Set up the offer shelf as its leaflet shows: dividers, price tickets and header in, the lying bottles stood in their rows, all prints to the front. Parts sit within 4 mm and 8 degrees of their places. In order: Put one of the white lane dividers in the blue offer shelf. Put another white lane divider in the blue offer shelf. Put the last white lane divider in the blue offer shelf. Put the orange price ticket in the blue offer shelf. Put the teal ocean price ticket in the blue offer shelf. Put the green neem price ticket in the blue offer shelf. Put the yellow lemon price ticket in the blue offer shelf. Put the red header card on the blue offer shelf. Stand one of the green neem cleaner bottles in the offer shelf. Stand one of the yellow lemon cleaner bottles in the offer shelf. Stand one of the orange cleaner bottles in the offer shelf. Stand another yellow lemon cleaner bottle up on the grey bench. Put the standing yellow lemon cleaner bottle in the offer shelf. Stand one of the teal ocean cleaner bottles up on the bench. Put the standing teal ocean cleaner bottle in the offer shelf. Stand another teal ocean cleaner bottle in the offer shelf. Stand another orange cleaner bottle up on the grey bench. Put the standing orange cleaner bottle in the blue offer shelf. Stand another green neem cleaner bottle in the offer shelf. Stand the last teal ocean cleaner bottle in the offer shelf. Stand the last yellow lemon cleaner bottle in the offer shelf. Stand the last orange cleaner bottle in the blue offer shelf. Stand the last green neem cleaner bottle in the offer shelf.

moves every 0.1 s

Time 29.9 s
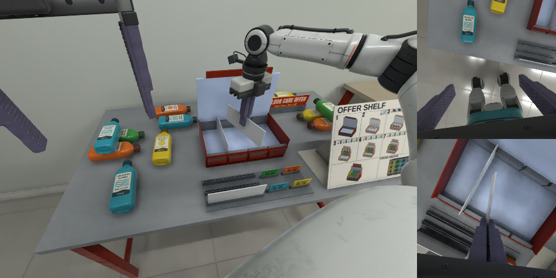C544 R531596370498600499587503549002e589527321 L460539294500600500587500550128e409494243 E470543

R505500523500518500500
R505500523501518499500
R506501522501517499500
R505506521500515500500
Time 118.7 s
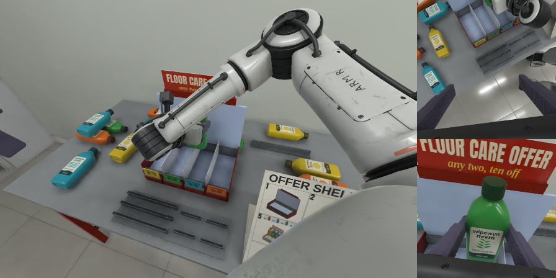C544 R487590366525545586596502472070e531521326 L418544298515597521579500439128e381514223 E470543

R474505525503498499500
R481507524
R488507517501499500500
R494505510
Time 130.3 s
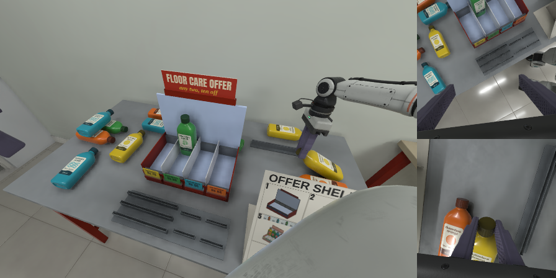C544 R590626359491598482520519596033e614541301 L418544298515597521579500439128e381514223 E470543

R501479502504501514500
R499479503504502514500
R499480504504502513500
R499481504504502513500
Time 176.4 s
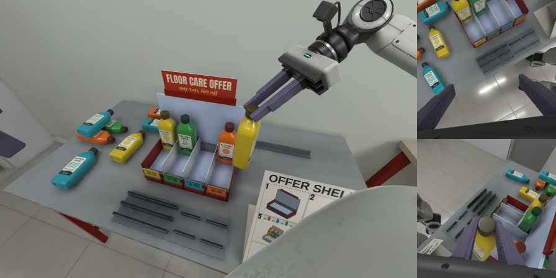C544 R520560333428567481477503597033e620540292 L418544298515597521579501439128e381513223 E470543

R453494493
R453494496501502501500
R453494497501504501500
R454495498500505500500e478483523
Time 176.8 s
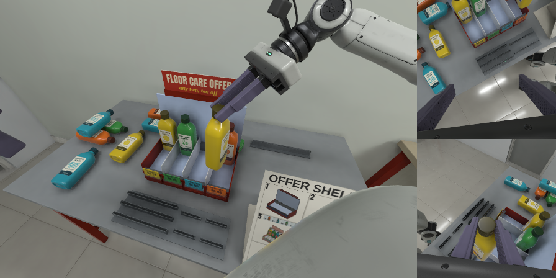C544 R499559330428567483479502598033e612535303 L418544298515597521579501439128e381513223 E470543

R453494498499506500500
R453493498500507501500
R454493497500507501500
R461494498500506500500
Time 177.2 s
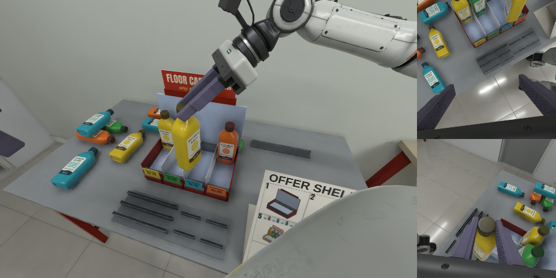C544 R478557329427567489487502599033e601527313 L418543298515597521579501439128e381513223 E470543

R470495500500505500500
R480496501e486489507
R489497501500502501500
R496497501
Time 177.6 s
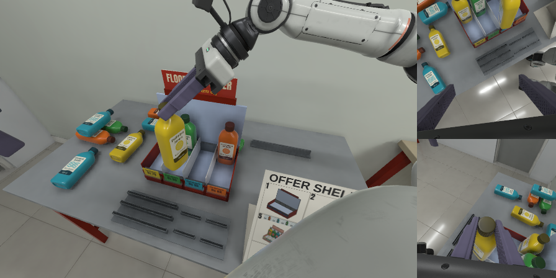C544 R471556329427567492491503600033e594522317 L418543298515597521579500439128e381513223 E470543

hold
hold
hold
B500500503
B500500511
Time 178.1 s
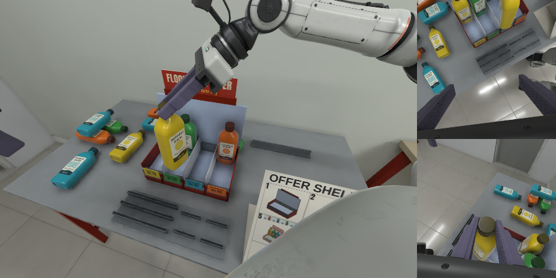C544 R471556329427567492492503600033e593522317 L418543298515597521579500439128e381513223 E470543

B501500522
R499499499 L499500499 B502500534
B502500545
R499499499 L499500499 B502500555
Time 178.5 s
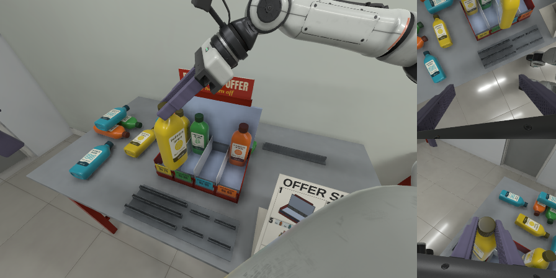C544 R470556329427567492492503600033e593522317 L418543298515597521579500439128e381513223 E470543

B503500562
R499498499 B503500568
L499500499 B503500573
B504501577
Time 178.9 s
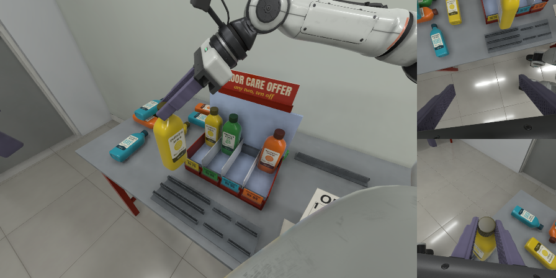C544 R470556329427567492492503600033e593522317 L418543297515597521579500439128e381513222 E470543

B504501578
B504500576
B503500573
B503500568
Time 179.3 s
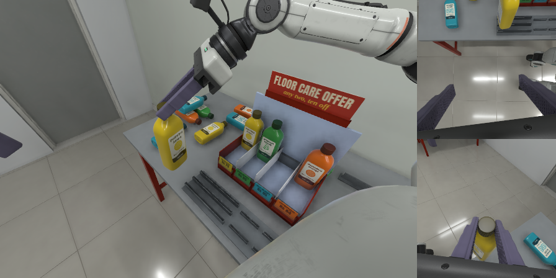C544 R470556329427567492492503600033e593522318 L418543297515597521579500439128e381513222 E470543

B503500562
L500500500 B502500554
B502500545
R502498500 B502500534
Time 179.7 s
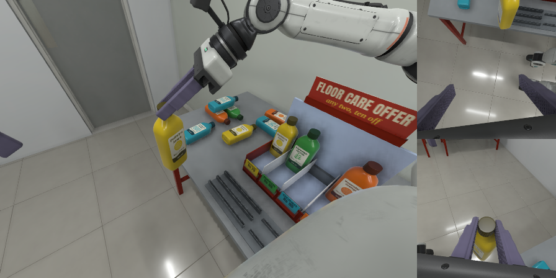C544 R470556329427567492492503600033e593522318 L418543298516597521579500439128e381513222 E470543

R502498500 L501500500 B501500523
L501500501 B500500511
R502498500 L502499501 B503500502
B509500499
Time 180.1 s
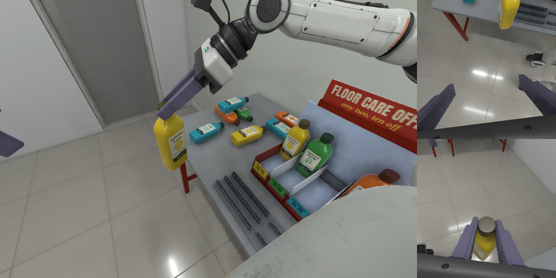C544 R470556329427567492492502600033e593522318 L418543298515597521579501439128e381513223 E470543

B517500500
B525500500
L499501500 B533500500
B540500500
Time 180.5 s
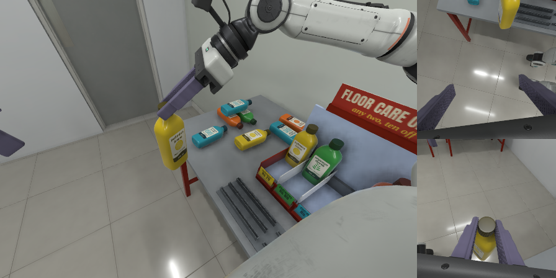C544 R471556329427567492492502600033e593522318 L418543298515597521579501439128e381513223 E470543

B546500501
B552500500
B557500500
B562500500
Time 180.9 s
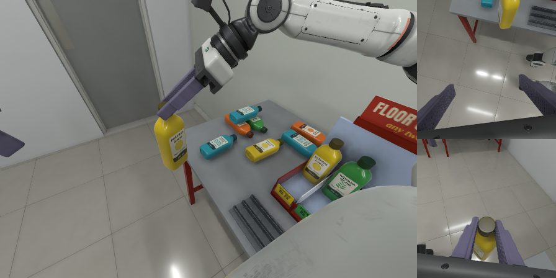C544 R471556329427567492492502600033e593522318 L418543298515597521579501439128e381513223 E470543

B565500500
R500499500 B568500500
B569500500
B570500500
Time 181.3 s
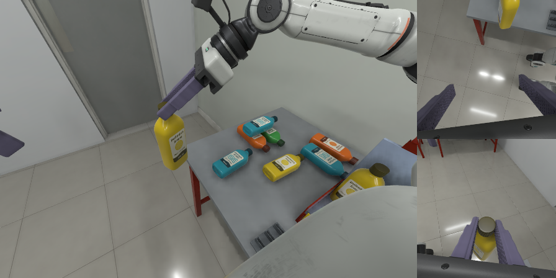C544 R471556329427567492492503600033e593522317 L418543298515597521579500439128e381513223 E470543

B570500500
B570500501
B568500501
B565500500
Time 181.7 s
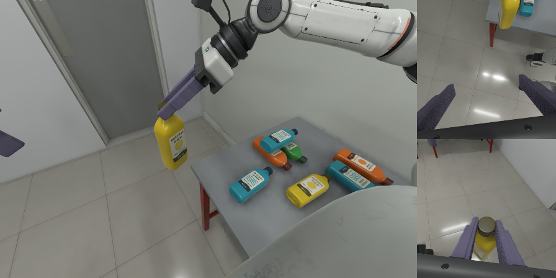C544 R471556329427567492492503600033e593522317 L418543298515597521579500439128e381513223 E470543

B560500500
B556500500
B551500500
B545500500
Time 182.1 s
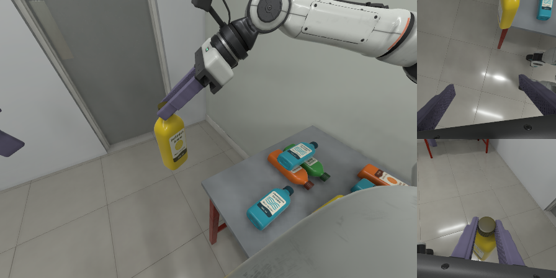C544 R471556329427567492492503600033e593522317 L418543298515597521579500439128e381513223 E470543

B538500500
B532500500
B524500500
B516500500
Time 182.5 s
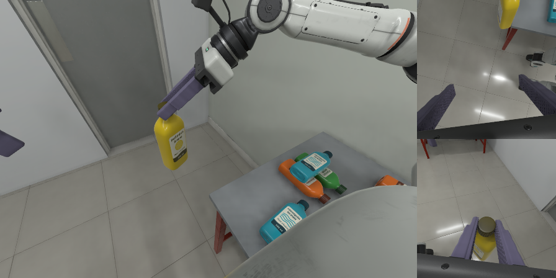C544 R471556329427567492492503600033e594522317 L418543298515597521579500439128e381513223 E470543

B508500500
B502500499
B500500495
B500500491
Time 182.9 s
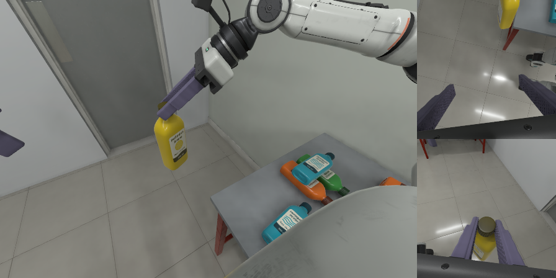C544 R471556329427567492492503600033e593522318 L418543298515597521579500439128e381513223 E470543

B500500486
B500500481
B500500477
L501500500 B500500473
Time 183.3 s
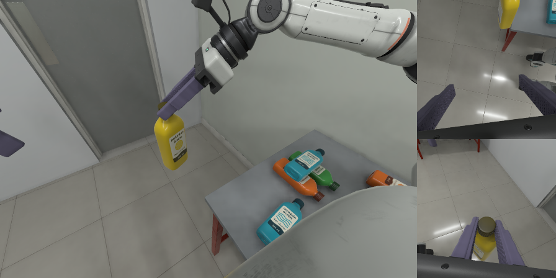C544 R471556329427567492492503600033e593522317 L418543298515597521579500439128e381513223 E470543

R501499500 B500500468
B501500463
B501500459
R501498500 B500500456
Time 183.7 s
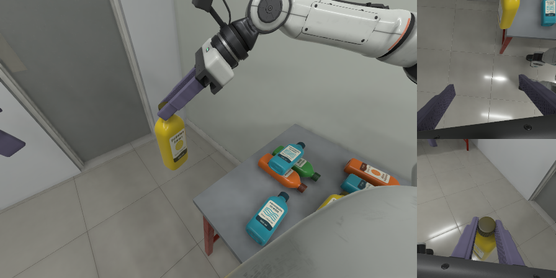C544 R471556329427567492492503600033e594522317 L418543298515597521579500439128e381513223 E470543

B499500452
B500500448
B500500444
L500500501 B500500440
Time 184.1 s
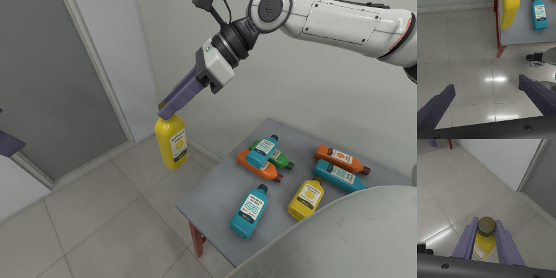C544 R471556329427567492492503600033e594522317 L418543298515597521579500439128e381513223 E470543

B500500437
B500500434
B500500431
B500500428
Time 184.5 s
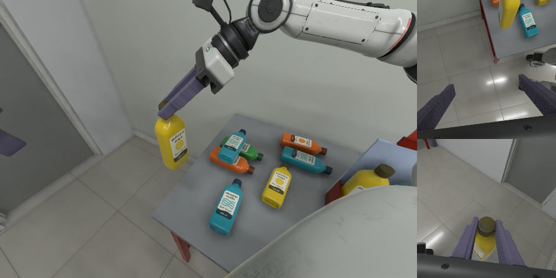C544 R471556329427567492492503600033e594522317 L419543298515597521579500439128e381513223 E470543

B500500426
L501499500500501500500 B500500424
B500500422
R501499500 B500500420
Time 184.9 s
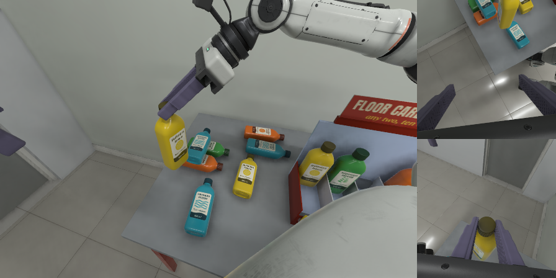C544 R471556329427567492492503600033e594522317 L419543298516597520579500438128e381513224 E470543

B500500418
B500500416
R501498499500501500500 B500500415
B500500415
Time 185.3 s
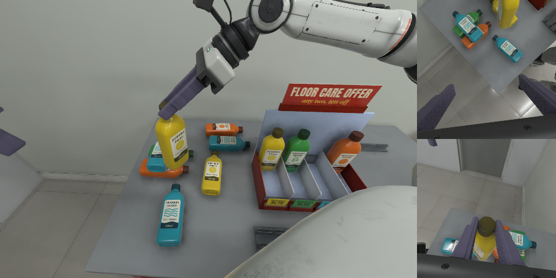C544 R471556329427567493492503600033e594522317 L419543298516597520579500438128e381513223 E470543

B500500414
B500500414
B500500414
B500500414
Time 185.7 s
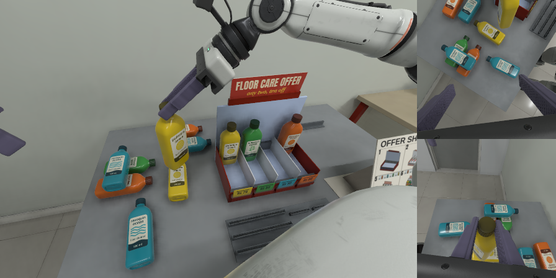C544 R471556329427568493493502600033e594522317 L419543298516597520579500438128e381513224 E470543

B500500413
B500500414
B500500415
B500500417
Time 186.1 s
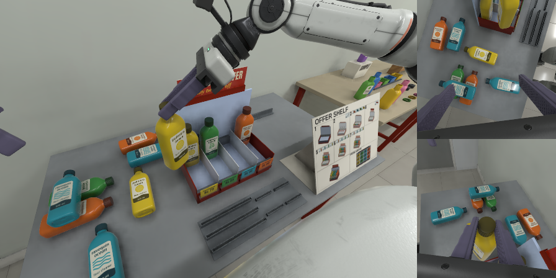C544 R471556329427568493493502600033e594522317 L419543298516597520579500438128e381513224 E470543

L500500499 B500500418
B500500420
B500500421
B500500423
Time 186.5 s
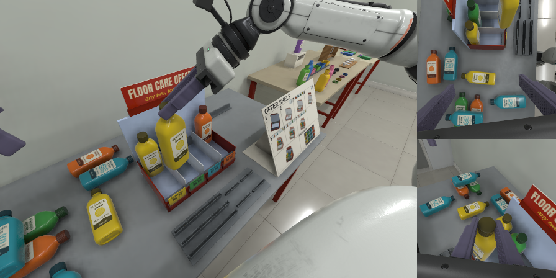C544 R471556329427568493493502600033e594522317 L419543298516597520579500438128e381513223 E470543

B500500426
B500500429
B500500431
B500500433
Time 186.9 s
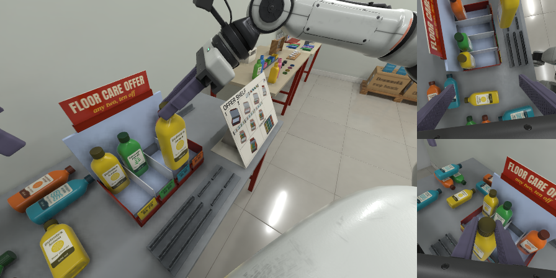C544 R471556329427568493493502600033e594522317 L419543298516597520579500438128e381513223 E470543

B500500437
B500500440
R499498499 B500500444
B500500447
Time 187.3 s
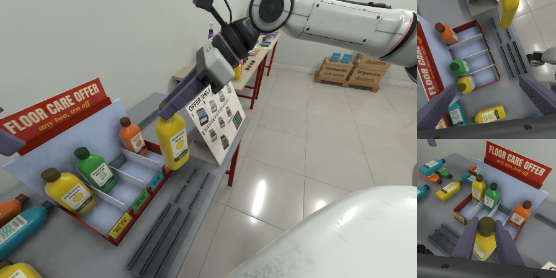C544 R471556329427568493493503600033e594522317 L419543298516597520579500438128e381513223 E470543

B500500451
L499500499 B500500455
R500499500 B500500459
B500500463
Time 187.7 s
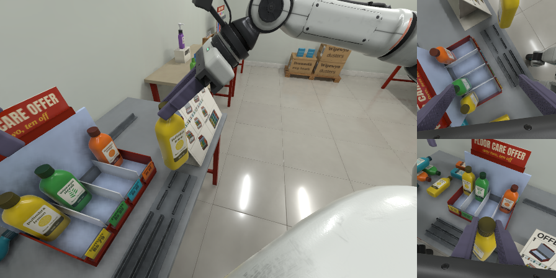C544 R471556329427568493493502600033e594522317 L418543298516597520579500438128e381513223 E470543

B500500468
B500500472
R500498499500499501500 B500500477
B500500481
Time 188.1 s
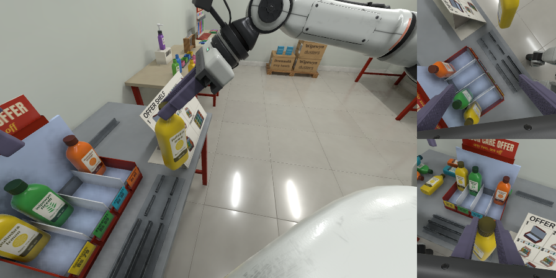C544 R471556329426567492492502600033e594522317 L418543298516597520579500438128e381513223 E470543

B500500486
R499499499 L499500499501499500500 B500500490
B500500495
L500499499
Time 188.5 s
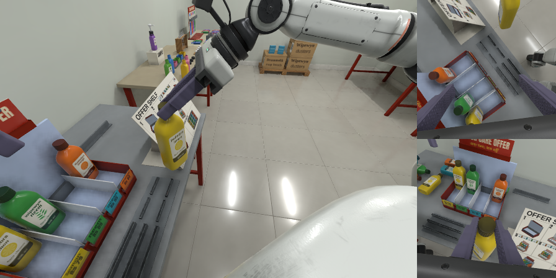C544 R471556329426567492492502600033e593522317 L418543298515597521579501439128e381513223 E470543

hold
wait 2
E507499
E528499
E559499
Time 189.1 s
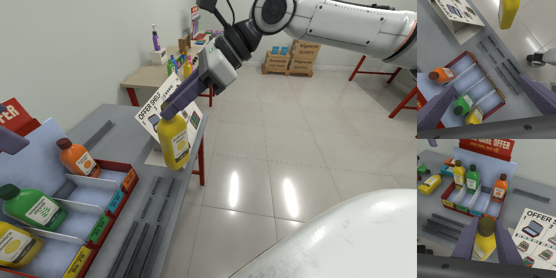C544 R474556330426567495495502600033e597522314 L421543300516597521577501436128e381513227 E472543

E592499
E619498
E638498
E645498
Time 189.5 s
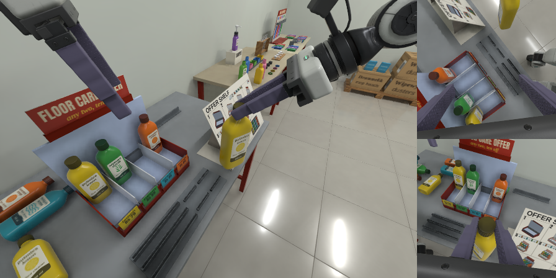C543 R521556330431567528540502592033e624522261 L461543327524597511541501409128e392513279 E498543

E640498
E622498
E594498
E559499
